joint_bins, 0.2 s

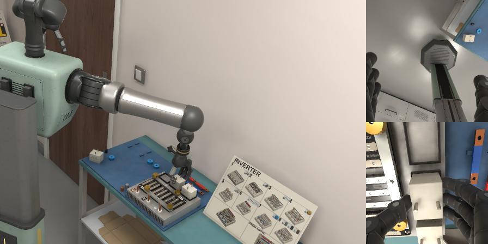R joints 68 82 -99 100 -61 -8 132, 375 -512 99, -1 0 -100, 90 -43 -1, 37, tips 0 -28 145, 23 27 147, 0 27 147, -23 27 147. L joints 150 37 -119 113 -84 46 -114, 437 209 547, 0 0 -100, 0 -100 0, 126, tips 0 76 145, 23 -74 147, 0 -74 147, -23 -74 147. Torso joints 921. Base. Camera -1084 -878 1239, 84 22 -49, 33 -93 14

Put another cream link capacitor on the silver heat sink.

127 127 127 126 130 128 127 44 128 128 128 128 128 128 128 128 128 128 128 128 128 128 128 128 128 128 128 255 128 128 128 128 128 128 128 128 128 128 128 128 128 128 128 128
